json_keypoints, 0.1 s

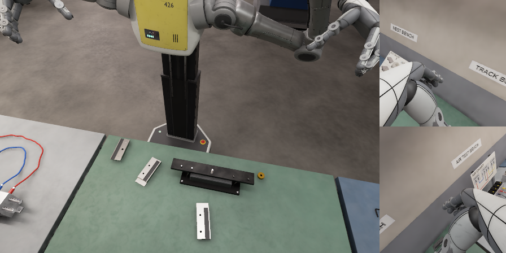R 560 -101 1511, 58 62 -53, 65 -74 -17, 104, tips 9 -10 133, 25 112 135, 7 113 135, -11 113 131. L 397 549 1453, 65 -47 -60, -62 -78 -6, 104, tips 9 10 133, 25 -112 135, 7 -113 135, -11 -113 131. Camera 911 333 1727, -60 -16 -79, -27 96 2
{"right": {"points": [490.8, -175.4, 1573.8, 520.5, -54.8, 1521.0, 600.4, -146.9, 1500.3], "thumb": [8.8, -9.9, 133.1], "index": [24.9, 112.2, 134.9], "middle": [6.5, 112.7, 135.4], "ring": [-11.4, 113.1, 131.4]}, "left": {"points": [319.5, 606.1, 1524.5, 358.7, 500.8, 1449.6, 435.8, 597.3, 1456.5], "thumb": [8.8, 9.9, 133.1], "index": [24.9, -112.5, 134.8], "middle": [6.5, -112.5, 135.3], "ring": [-11.4, -113.3, 131.3]}}

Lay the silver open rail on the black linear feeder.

{"right": {"points": [491.0, -175.3, 1573.9, 520.7, -54.6, 1521.2, 600.7, -146.7, 1500.5]}, "left": {"points": [346.1, 599.0, 1518.1, 382.6, 494.2, 1441.2, 462.2, 588.4, 1450.0]}}
